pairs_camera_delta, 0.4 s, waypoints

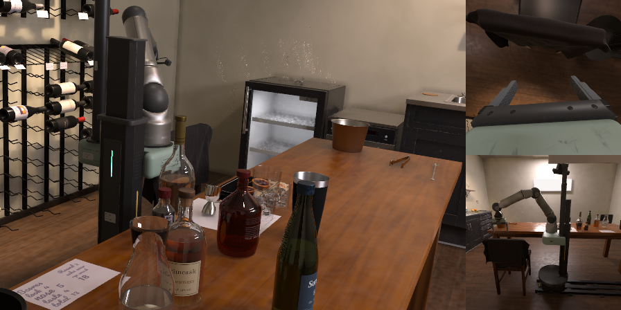R -361 -274 2646, 9 97 21, -20 22 -95, 110. Base. Camera 1331, 8 -97 -24

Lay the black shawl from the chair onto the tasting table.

position x=+0 y=-1 z=-1 | base forward=+25 left=+0 turn_left=+0.0
